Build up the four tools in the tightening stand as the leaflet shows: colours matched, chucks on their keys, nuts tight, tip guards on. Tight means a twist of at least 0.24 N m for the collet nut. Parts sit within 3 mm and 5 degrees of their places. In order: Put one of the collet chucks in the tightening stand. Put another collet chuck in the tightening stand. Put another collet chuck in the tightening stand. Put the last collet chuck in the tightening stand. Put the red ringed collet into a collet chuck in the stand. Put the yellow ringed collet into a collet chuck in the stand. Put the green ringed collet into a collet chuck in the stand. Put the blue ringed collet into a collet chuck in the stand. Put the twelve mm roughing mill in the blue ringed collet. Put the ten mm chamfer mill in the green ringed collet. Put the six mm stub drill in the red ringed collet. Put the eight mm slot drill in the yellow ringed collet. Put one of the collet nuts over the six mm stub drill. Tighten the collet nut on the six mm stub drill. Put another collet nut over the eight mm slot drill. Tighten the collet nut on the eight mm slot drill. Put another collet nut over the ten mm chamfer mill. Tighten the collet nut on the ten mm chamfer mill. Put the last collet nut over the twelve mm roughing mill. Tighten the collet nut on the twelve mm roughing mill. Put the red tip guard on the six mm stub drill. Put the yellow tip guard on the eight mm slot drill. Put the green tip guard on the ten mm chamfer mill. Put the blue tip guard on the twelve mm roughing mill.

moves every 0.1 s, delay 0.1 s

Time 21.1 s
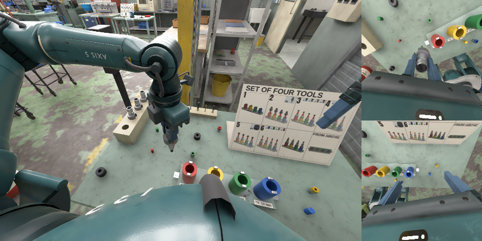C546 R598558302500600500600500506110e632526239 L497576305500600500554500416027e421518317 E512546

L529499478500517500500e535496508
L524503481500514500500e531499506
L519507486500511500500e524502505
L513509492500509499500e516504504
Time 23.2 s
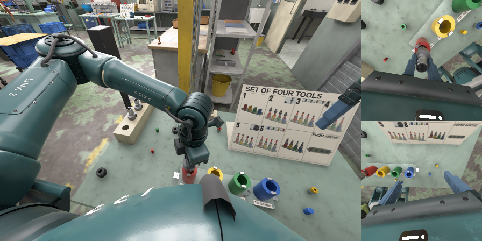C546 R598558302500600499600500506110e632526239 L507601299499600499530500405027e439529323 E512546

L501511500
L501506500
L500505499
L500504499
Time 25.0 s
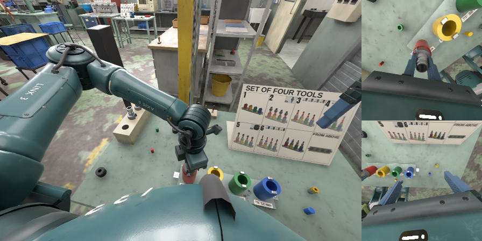C546 R598558302499600499600501506110e632526239 L508606298500600499531499405027e439533324 E512546

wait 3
L499500499500500500515
L499500499500500501511
hold
L500500500
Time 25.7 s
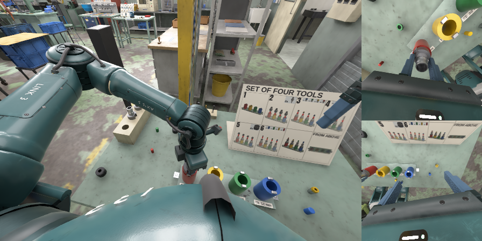C546 R598557302500600500600500506110e632526239 L508606298499600499531500405038e440533324 E512546

hold
hold
L500491500
L500480501500500499508
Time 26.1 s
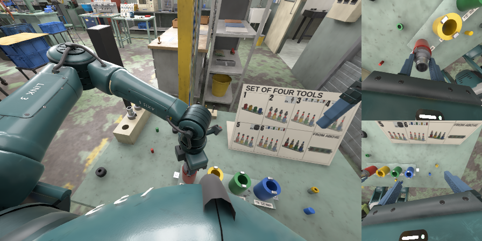C546 R598558302500600499600501506110e632526239 L507604298499600499531500405038e440532324 E512546

L499469503501498499500
L496463507501495499500
L487469521501490497500
L478481537502485495500
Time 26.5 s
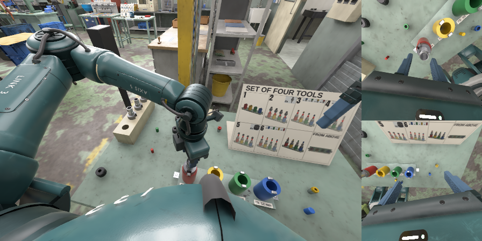C546 R598558302499600500600501506110e632526239 L503591305503600501541500409046e432525322 E512546

L473492547502482495500
L473498550503482495500e458502487
L473501550504482495500
L472500550504482496500
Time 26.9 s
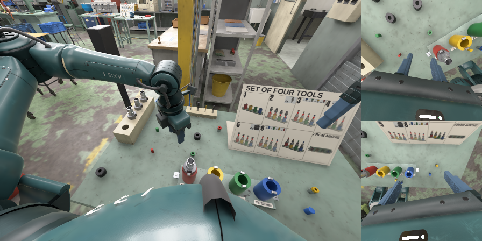C546 R598558302499600500600501506110e632526239 L493589323509599506561500421046e414526316 E512546

L472499550504482496500
L472499550505482496500
L472499551505482496500
L472499553505482497500
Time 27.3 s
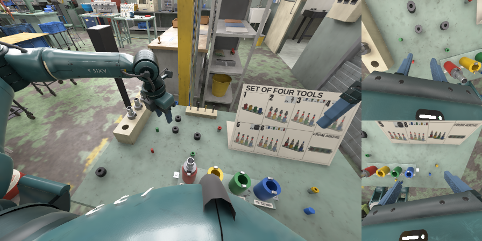C546 R598557302499600500600501506110e632526239 L479589348512598516582499442046e404529311 E512546

L472500553506482497500e492501495
L472500551506482497500
L471499550506482498500
L471499549506482498500
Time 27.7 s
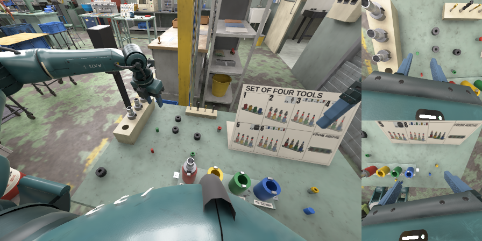C546 R598558302500600500600500506110e632526239 L468589367510596526593500463046e401530310 E512546

L470499550506482498500
L469499551507482499500
L470499550507482500500
L471500548506483500500
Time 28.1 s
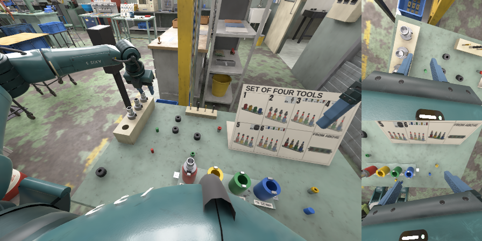C546 R598558302500600500600500506110e632526239 L453589390503593537600500492046e404532312 E512546

L476503541505486500500
L481507532505488500500
L489510522504491500500
L494511514503493500500
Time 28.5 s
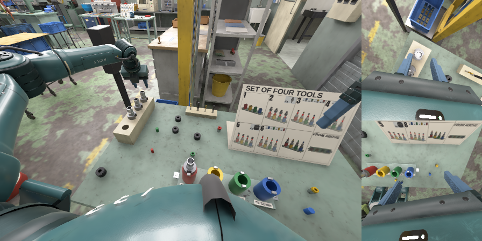C546 R598558302500600500600500506110e632526239 L446591402497591542600500508046e409535315 E512546

L498510507502496500500
L498507503501497500500
L500504501
hold
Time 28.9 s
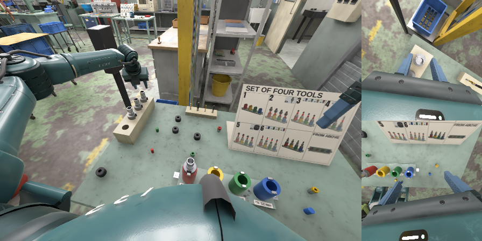C546 R598558302500600500600500506110e632526239 L445595404495590543599500513046e411536316 E512546

hold
hold
hold
L500507499
L499514498500500501500
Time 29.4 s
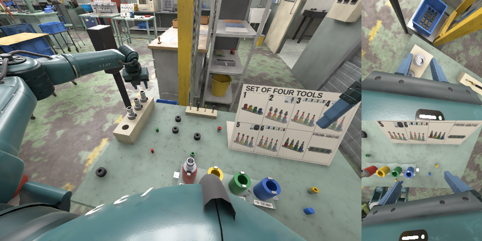C546 R598558302500600500600501506110e632526239 L445596404495590543599500512046e411537316 E512546

L499520498
L501522499
L501520500e502505501
L500516500
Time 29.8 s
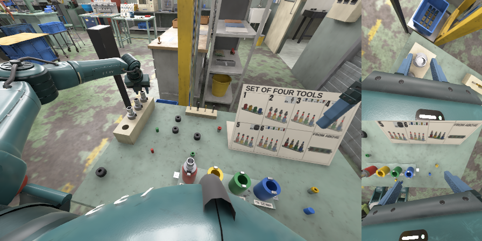C546 R598558302500600500600501506110e632526239 L445604403494590543599501512046e412540316 E512546

L500511500
L500508500
L500504501
hold
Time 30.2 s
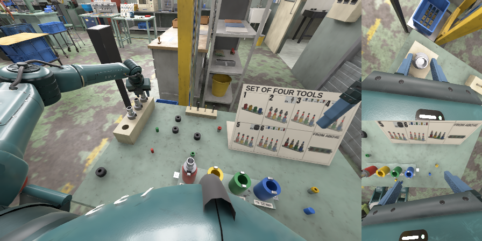C546 R598558302500600500600501506110e632526239 L445608404494590543599501512046e412541317 E512546

L500500500
L500500500500500500472
hold
hold
hold
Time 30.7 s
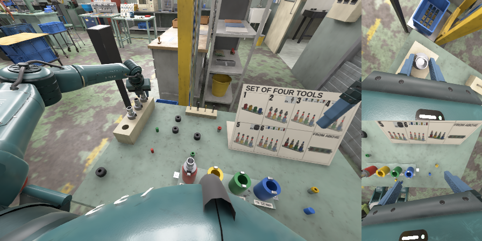C546 R598558302500600500600501506110e632526239 L445608404494590543599501513030e412541317 E512546

hold
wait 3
L501492500
L501485500
L501477501
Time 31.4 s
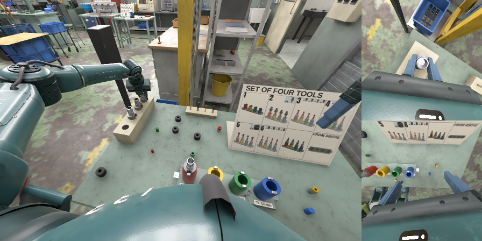C546 R598558302500600499600500506110e632526239 L445607403494590543599501512028e412540316 E512546

L500474500
L500471500
L500471500
L500472500
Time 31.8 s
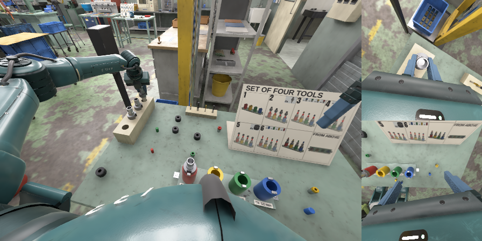C546 R598558302500600499600500506110e632526239 L445597404494590543599501512028e411535316 E512546

L499475499
L500478500
L501483500
L501487500
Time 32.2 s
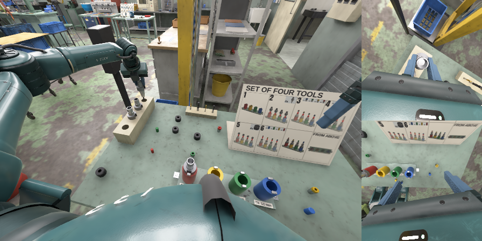C546 R598558302500600499600500506110e632526239 L445587404494590543599501512028e411532316 E512546

L500492499
L500495499
hold
hold
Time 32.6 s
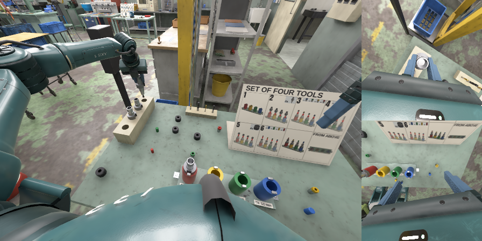C546 R598558302500600499600500506110e632526239 L445585404494590543599501512028e411531315 E512546

B499500499
B495499491
B487497477
L502496499501500500500 B478495461
B470494447
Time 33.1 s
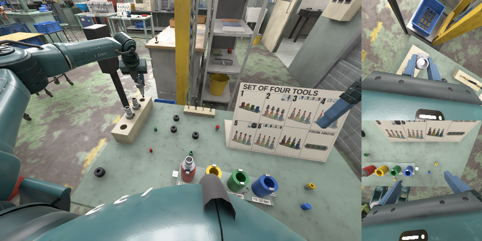C546 R598558301500600499600500506110e632526238 L445585404494590543599501513028e411531315 E512546

B465493437
L500497498 B462493431
B461493431
B463493435
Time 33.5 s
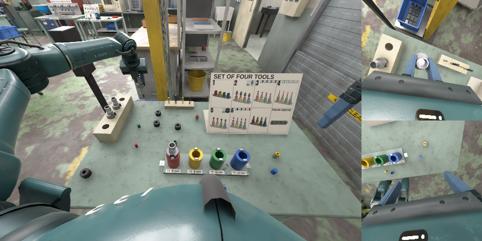C546 R598558302499600499600501506110e632526239 L445585404494590543599501513028e410531315 E512546

B468494443
B476495455
B484497470
B493498487
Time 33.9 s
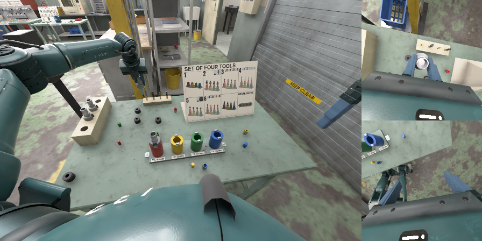C546 R598558302499600500600501506110e632526237 L445585404494590543599501513028e411531316 E512546

hold
hold
hold
hold
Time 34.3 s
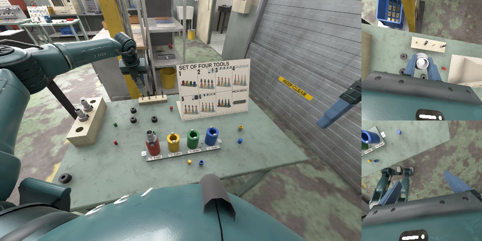C546 R598558302500600499600501506110e632526239 L445585404494590543599501513028e410531315 E512546

hold
hold
L508497494500503500500
L517495487500506500500
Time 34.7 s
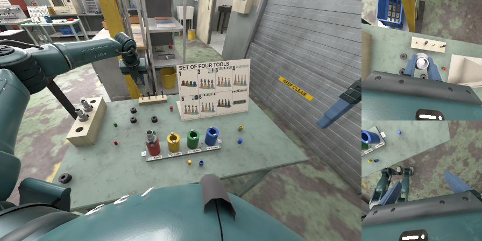C546 R598558302500600499600500506110e632526239 L445585404494590543599501512028e410531315 E512546

L528493480500509500500
L536493475500512500500
L543492471500515500500
L547491468500516500500
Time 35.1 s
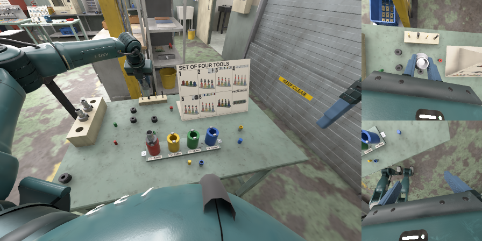C546 R598558302500600499600501506110e632526239 L458583395501590544600501497028e409530314 E512546

L550491467500517500500
L550491466500517500500
L548492467500517500500
L546493467500517499500e512493505
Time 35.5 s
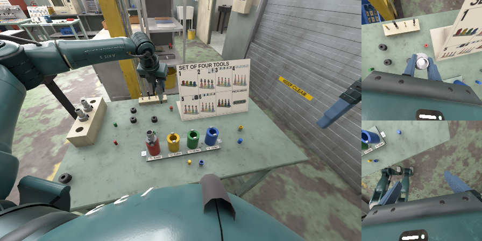C546 R598558302500600499600501506110e632526239 L482580379512590542595501469028e412528316 E512546

L546493468500517499500e514493505
L546492468500517500500e518494506
L547492468500517500500e521496507
L547492468500517500500e523495507
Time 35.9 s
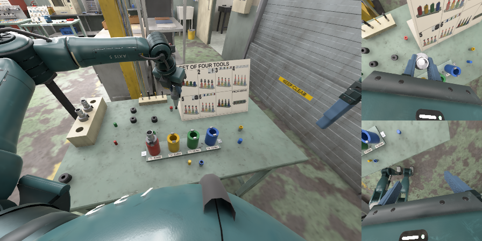C546 R598557302500600499600501506110e632526239 L499578368522590538586501449028e420525318 E512546

L547493466500517500500e526495507
L547492466500517500500e528496506
L547492466500516499500e530496506
L545494467500516499500e531497505
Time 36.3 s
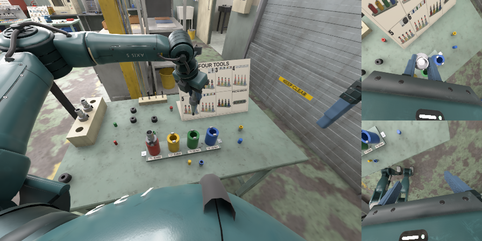C546 R598557302500600499600500506110e632526239 L520575354530590531571501429028e432524321 E512546

L539499471500514500500e528499504
L531505477500511500500e524503503
L520508486500509499500e515505502
L510512492500506500500
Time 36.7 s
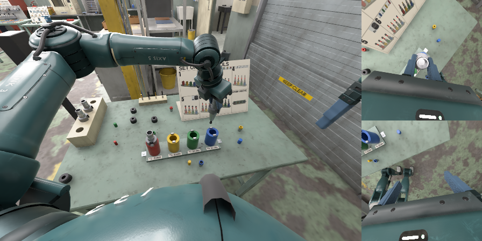C546 R598558302499600499600501506110e632526239 L536577342536590524556500417028e442526323 E512546

L503511497500504500500
L501506499
L499502500
hold
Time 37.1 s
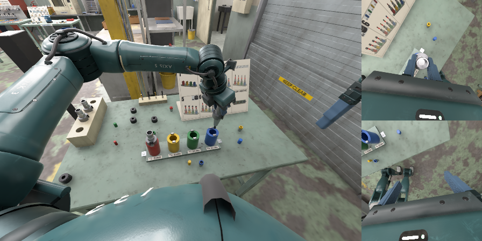C546 R598558302500600499600501506110e632526239 L538581341537590522552500414028e442528323 E512546

hold
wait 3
L499504500501501500500
L498511501
L499518501
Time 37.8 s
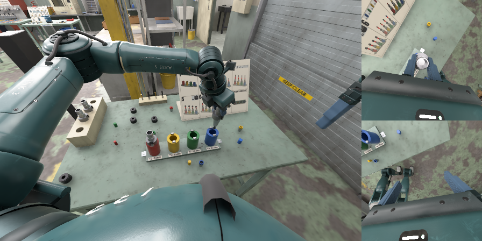C546 R598558302499600500600501506110e632526239 L537583341537590523551501414028e442529323 E512546

L500521500
L500525499
L500524499
L499522499
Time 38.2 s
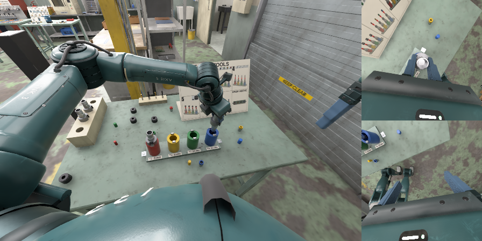C546 R598558302500600499600501506110e632526239 L537593342537590523551501414028e443534324 E512546

L500518499
L500514499
L500510499
L500507500
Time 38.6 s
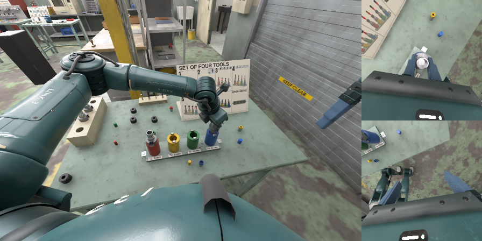C546 R598558302500600499600501506110e632526239 L537602341537590523551501414028e443538324 E512546

L500505500
L500504500
L500504500
L500503500500500500500
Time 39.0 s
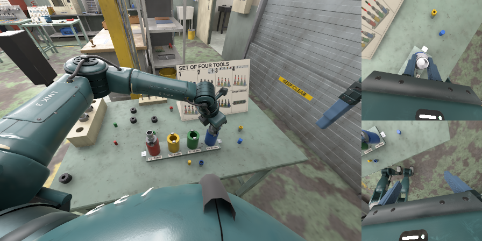C546 R598558302500600499600501506110e632526239 L537605342537590523551501414028e444540324 E512546

L500502500
hold
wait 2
L500501500
L500502499
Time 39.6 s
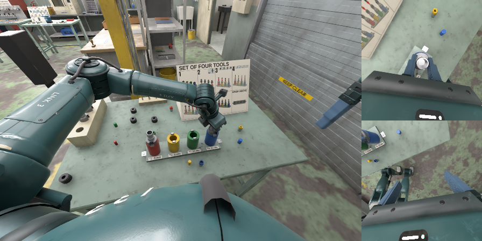C546 R598558302500600500600500506110e632526239 L537606342537590523551501414028e444540324 E512546

L500503499
L500499500500500500500
hold
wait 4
L500500500500500501515
